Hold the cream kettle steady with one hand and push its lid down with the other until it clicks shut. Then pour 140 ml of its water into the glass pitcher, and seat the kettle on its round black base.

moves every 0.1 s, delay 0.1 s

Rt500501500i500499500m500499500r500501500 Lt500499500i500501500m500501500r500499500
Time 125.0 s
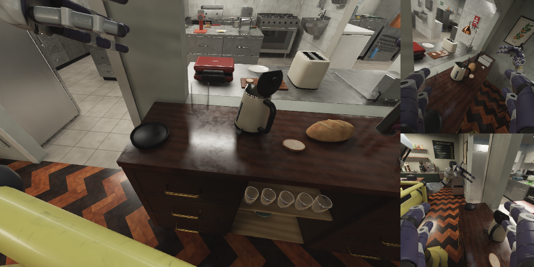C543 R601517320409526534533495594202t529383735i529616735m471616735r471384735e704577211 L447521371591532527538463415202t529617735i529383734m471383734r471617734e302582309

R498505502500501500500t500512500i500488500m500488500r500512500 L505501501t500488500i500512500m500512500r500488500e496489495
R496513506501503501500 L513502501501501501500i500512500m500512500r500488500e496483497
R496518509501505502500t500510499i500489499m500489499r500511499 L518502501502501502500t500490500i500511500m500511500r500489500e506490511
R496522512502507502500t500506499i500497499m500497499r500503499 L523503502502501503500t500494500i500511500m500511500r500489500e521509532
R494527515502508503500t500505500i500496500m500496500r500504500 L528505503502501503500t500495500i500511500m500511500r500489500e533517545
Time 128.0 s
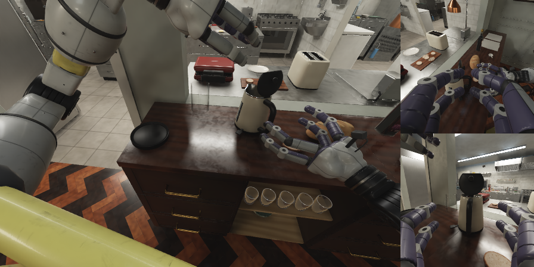C543 R581597366458497591591497542172t529401735i529599735m471599735r471401735e683638200 L532536379580555524532496405014t529521735i529481735m471481735r471519735e377570368

R492525513502508503500e439562500 L522502502502500502500t500498500
R492521511502507503500e432560497 L518502501502500501500i500497501m500497501r500503501
R494517509501506502500e442546497 L513503501502500501500
R497508504e467524498
Re488509500
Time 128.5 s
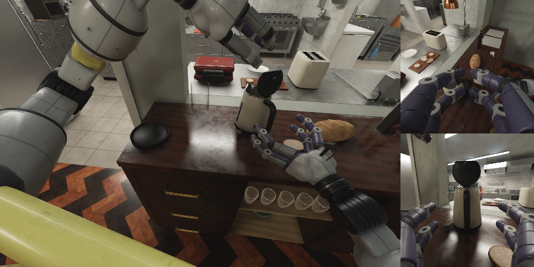C543 R578608372469492595595500531172t529401735i529599735m471599735r471401735e653668200 L543538380577558525531500405010t529518735i529483735m471483735r471517735e389566370

R499500499
L500500500
hold
hold
L501499500
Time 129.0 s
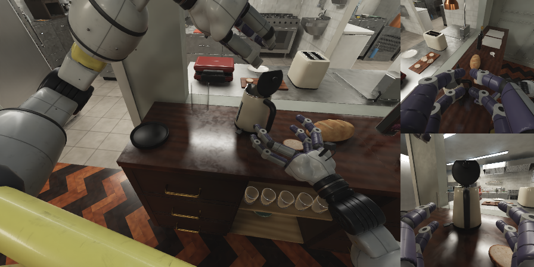C543 R578608372470493595595500530172t529401735i529599735m471599735r471401735e651670200 L543537380578558525531500405010t529518735i529483735m471483735r471517735e389566371

hold
hold
hold
R499500503e497501503
R495501516e484508515
R491502530500499500500e470515528
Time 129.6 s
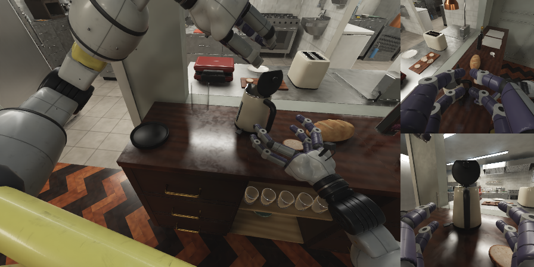C543 R578608373470493595595500530172t529401735i529599735m471599735r471401735e650670200 L543537380578558525531500405010t529518735i529483735m471483735r471517735e389566371

R488503540e458518536
R488503543e450518538
R487502544e442518539
R485502544e447512540
R486501542e462504538
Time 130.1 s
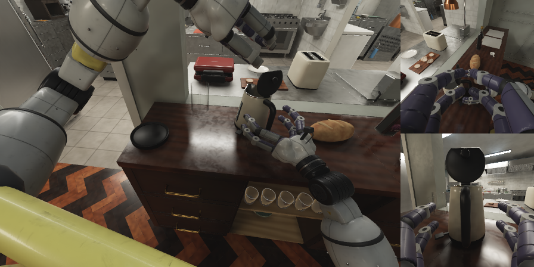C543 R571610394468492594595500532172t529401735i529599735m471599735r471401735e629678219 L543537380578558525531500405010t529518735i529483735m471483735r471517735e389566371

R487500540499501500500e473498536
R489500532e480496528
R492500523e485496520
R496500511e490499510 L500500499
R499500503e495501503
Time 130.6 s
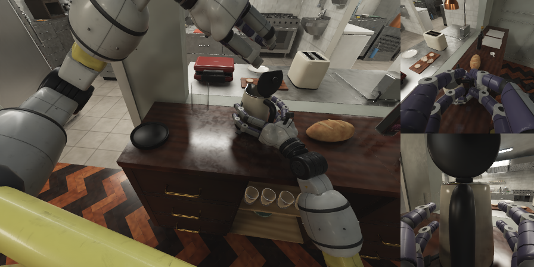C543 R565610413468493594595500532172t529401735i529599735m471599735r471401735e618677236 L543537380578558525531500405010t529518735i529483735m471483735r471517735e389566370

hold
hold
Rt500508500i500496500m500496500r500504500 L506504502
L512509504
Rt500506500i500496500m500496500r500504500 L515512505
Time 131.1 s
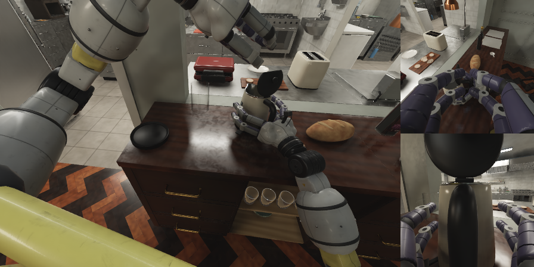C543 R565610414468493595595500532170t529402735i529598735m471598735r471402735e617677237 L544538380578558525531500405010t529518735i529483735m471483735r471517735e390566371

Rt500501500i500496500m500496500r500504500 L516513506
Ri500496500m500496500r500504500 L516513506
Ri500496500m500496500r500504500 L516513506
Rt500502500i500496500m500496500r500504500 L516513505
Rt500503500i500496500m500496500r500504500 L516513505
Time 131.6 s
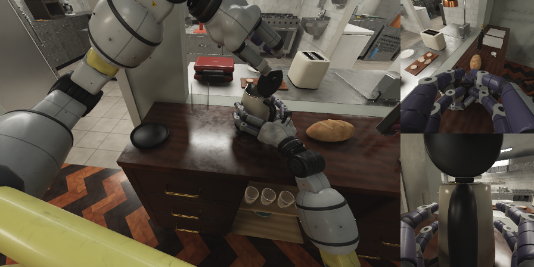C543 R565610414469493595595500532158t529408735i529592735m471592735r471408735e616677237 L553545383578558525531500405010t529518735i529483735m471483735r471517735e395569371

Rt500503500i500496500m500496500r500504500 L516513506500499499500
Rt500503500i500495500m500495500r500505500 L516512506
Rt500503500i500495500m500495500r500505500 L516512505
Rt500503500i500495500m500495500r500505500 L516512505
Rt500498500i500495500m500495500r500505500 L513511505
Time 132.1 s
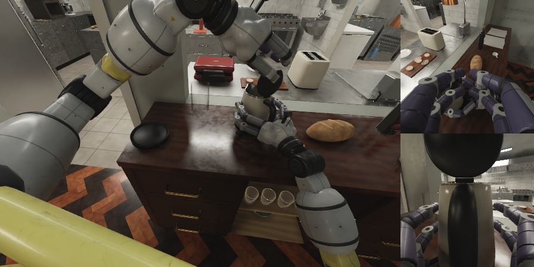C543 R565610414469493595595500531147t529412735i529585735m471585735r471415735e616677237 L562552386578558525531500405010t529518735i529483735m471483735r471517735e401573372

Ri500495500m500495500r500499500 L510509505
Ri500495500m500495500r500499500 L503506512
Ri500495500m500495500 L495504520
Ri500495500m500495500 L490506527
Ri500495500m500495500 L489509529
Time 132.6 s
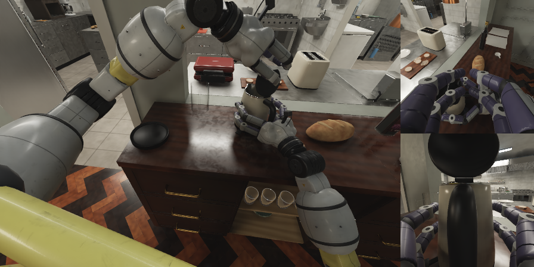C543 R565610414469493595595500532142t529411735i529578735m471578735r471415734e616677237 L565556392578558525531500405010t529518735i529483735m471483734r471517735e403575372

Ri500495500m500499500 L491514529
Ri500495500m500501500 L491517527
Ri500495500m500501500 L491521526
Ri500495500 L492522523
Rt500508500i500497500m500496500r500504500 L494523518
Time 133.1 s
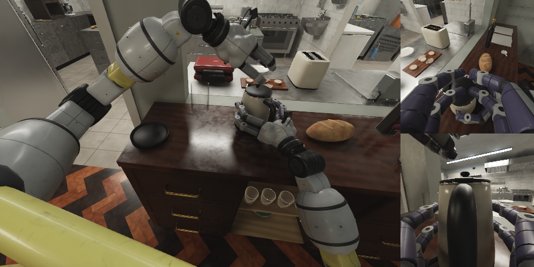C543 R565610414468493595595500532136t529410735i529572735m471578734r471414734e616677237 L560564407578558525531499405010t529518735i529483735m471483734r471517735e398580371

Rt500516500i500486499m500484500r500516501 L495521513
Rt500524499i500473497m500471498r500529500 L497517506
Rt500525499i500463495m500462497r500539499 L499514502
Rm500463496r500539498 L500511500
L500512500
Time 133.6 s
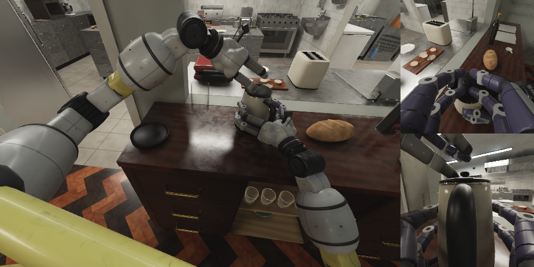C543 R565610414469493595595500532120t529423735i529569734m471575734r471417735e616677237 L558574413578557525531499405010t529518735i529483735m471483734r471517734e394587369

hold
Lr500501501
L501504501
L499493500
L492477497m500499500r500501501
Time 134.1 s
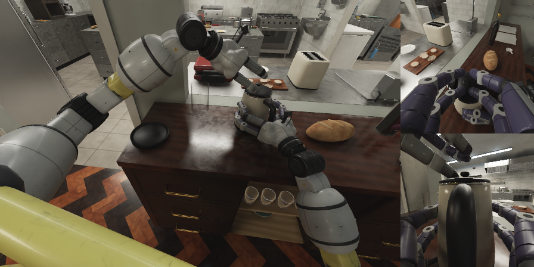C543 R565610414468493595595500532120t529423735i529569734m471575734r471417735e617677237 L558574414578557526531499405010t529518735i529483735m471483734r471517734e394587369

L486464494
L488473496
hold
L501501501
R499500500
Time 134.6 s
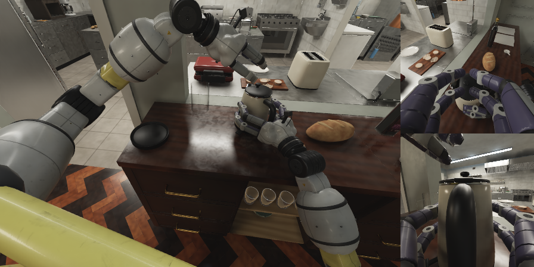C543 R565610414468493595595500532120t529423735i529569734m471575734r471417735e617677237 L554563412578557526531500405010t529518735i529483735m471482734r471518735e392581370

Lm500501500
hold
L499501501
L498501501
hold
hold
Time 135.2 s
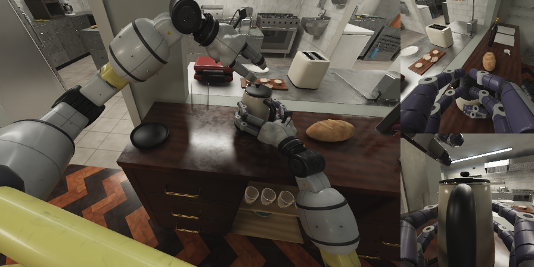C543 R565610414468493595595500532120t529423735i529569734m471575734r471417735e617677237 L553564412578557525531500405010t529518735i529483735m471483734r471518735e392581370

hold
L482493498t500512500i500488500m500488500r500511499
L462486495t500523500i500476500m500476500r500523499
L450481494t500531500i500466500m500466500r500533500
R499498500 L452483494500500500500t500535500i500462500m500462500r500538500
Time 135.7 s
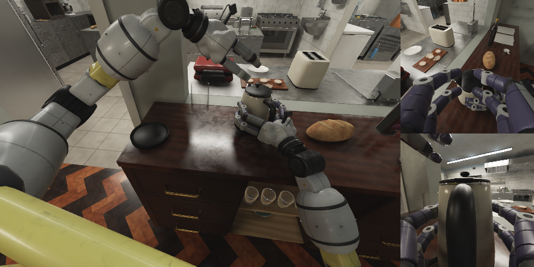C543 R565610414468493595595500532120t529423735i529569734m471575734r471417735e617677237 L543560411578557526532500405042t529535735i529467735m471467734r471533734e386580369

R497489502 L451484494499499501500t500537500i500461500m500461500r500539500e463498490
R493478503500500499500 L450485493499499501500t500538500i500461500m500461500r500539500
R487465506498496497500 L450486493499498501500t500531500i500465500m500465500r500535500
R482460509494493495500 L450488492499497501500t500521499i500477499
R482469511491490494500 L449489493499495501500t500512499i500489499r500511499
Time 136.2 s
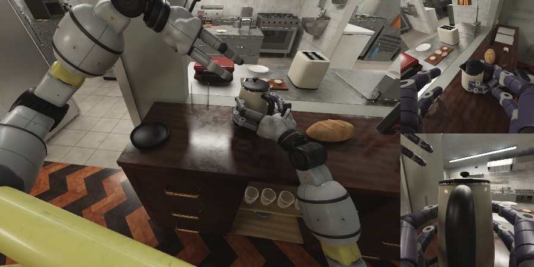C543 R560602416465496593594498535120t529423735i529568734m471575734r471417735e618674242 L516551407577556530536500407157t529591735i529409735m471409735r471591735e364579363

R481481510490489492500 L447491493499494501500
R484489509490489491500 L448491492499494501500
R484488509490489491500 L449492491499493501500t500499500
R484487509490489490500 L448494492499492501500
R485486509489490489500 L448494492500491501500
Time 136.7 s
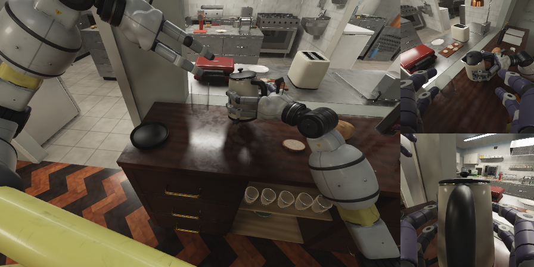C543 R549596421449519584584493553120t529423735i529568734m471575734r471417735e634652264 L487547404573556540548500412170t529598734i529403735m471403735r471598735e341576351

R485486509489492488500e505451541 L448496492500490501500
R484485508490493487500 L449497492499490501500
R484484508490495487500 L449497492499490501500
R484483508490496486500 L448497491500489500500
R483482506490497485500 L447497490500488500500
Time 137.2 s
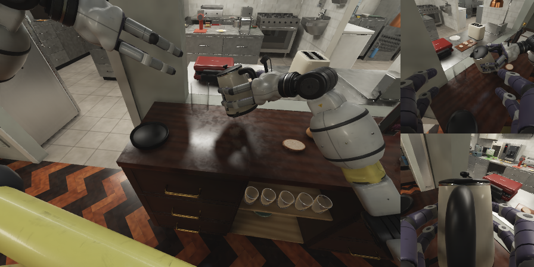C543 R540591426445545570574486566120t529423735i529568734m471574734r471417735e636627284 L459545400564556553564500423170t529598734i529403735m471403735r471598735e319572333

R483482506491497484500 L447497491499488501500
R485482507491498484500 L449498492499489501500
R485483507491499484500 L450499492500489501500
R485482506492499484500e470446527 L449497492500489501500
R485482506492499484500 L449497491500489500500
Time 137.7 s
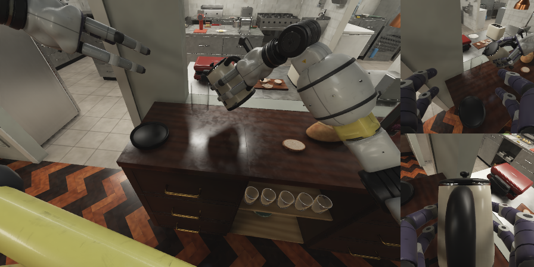C543 R532585429458569559565478573120t529423735i529568734m471574735r471417735e627597302 L430544397550555567580500440170t529598734i529403735m471403735r471598734e299565307

R485483506492499484500 L449497491500488500500
R485483505493499484500 L449497491500488500500e481477440
R488485504494499486500t500525499i500461494m500460495r500543497 L449497492500489500500e485481441
R491488503495500489500t500526498 L448497492500489500500e488483441
R495492501 L450498492500488500500e492483445
